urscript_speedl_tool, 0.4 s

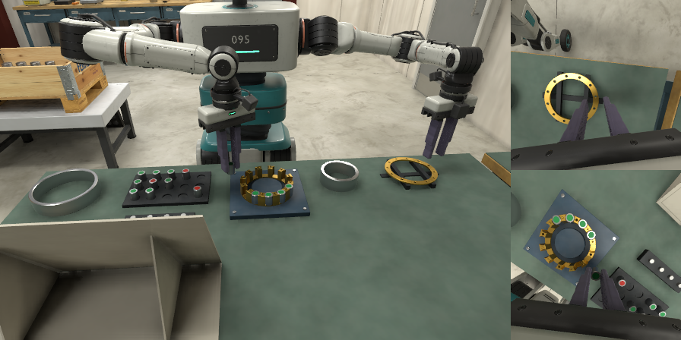R -72 446 711, -1 100 1, -84 0 -55, 21. L 505 477 812, 0 100 0, 95 0 30, 34. Base. Camera 1405, -1 55 84, 100 2 0

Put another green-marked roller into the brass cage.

speedl(in_tool([0.106, -0.035, 0.018, 0.00, 0.00, 0.00]), a=5) # right
rq_move(255) # right
speedl(in_tool([0.000, 0.000, 0.000, 0.00, 0.00, 0.00]), a=5) # left
rq_move(187) # left
set_base([0.000, 0.000, 0.000])
